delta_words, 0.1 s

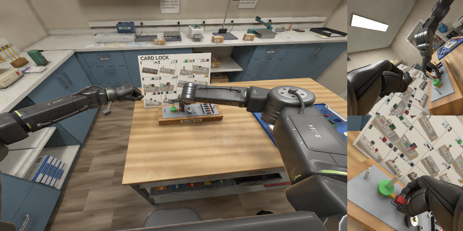R 48 479 481, 0 100 -2, -5 2 100, 12, tips 13 27 105, 21 52 105, 5 52 105, -8 36 47, -18 35 43. L -152 374 451, 59 73 34, -67 68 -30, 0, tips 29 -54 85, 17 -35 54, 4 -34 54, -8 -32 49, -19 -32 46. Base. Head -5 48. Camera 545, 0 75 67, 100 0 0

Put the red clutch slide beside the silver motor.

R right 0 open 2t500498500i500501500m500501500r500500500l500500500 L right 0t500499500i500500500m500500500r500500501l500501500 B500500500
